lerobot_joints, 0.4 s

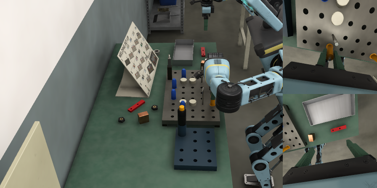R joints 143 78 -94 117 -74 107 -137, 390 -403 233, 0 1 -100, -4 -100 -1, 104. L joints 120 40 -93 130 92 -88 89, 370 137 97, 0 0 -100, 0 -100 0, 21. Torso joints 407. Base. Camera 492 1579 1165, 13 -80 -59, -99 -11 -7
{"right_j1.pos": 143.4, "right_j2.pos": 78.2, "right_j3.pos": -94.0, "right_j4.pos": 116.6, "right_j5.pos": -74.4, "right_j6.pos": 107.1, "right_j7.pos": -137.2, "right_grip.pos": 95, "left_j1.pos": 120.3, "left_j2.pos": 40.3, "left_j3.pos": -92.9, "left_j4.pos": 129.6, "left_j5.pos": 91.8, "left_j6.pos": -87.6, "left_j7.pos": 89.1, "left_grip.pos": 20, "t1.pos": 407.5, "forward.pos": 0.0, "left.pos": 0.0, "turn_left.pos": 0.0}

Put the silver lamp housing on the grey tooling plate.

{"right_j1.pos": 138.2, "right_j2.pos": 77.1, "right_j3.pos": -95.9, "right_j4.pos": 116.4, "right_j5.pos": -78.6, "right_j6.pos": 101.2, "right_j7.pos": -115.5, "right_grip.pos": 32, "left_j1.pos": 123.6, "left_j2.pos": 40.8, "left_j3.pos": -89.4, "left_j4.pos": 129.4, "left_j5.pos": 97.3, "left_j6.pos": -90.4, "left_j7.pos": 88.5, "left_grip.pos": 33, "t1.pos": 407.4, "forward.pos": 0.0, "left.pos": -0.1, "turn_left.pos": 0.0}
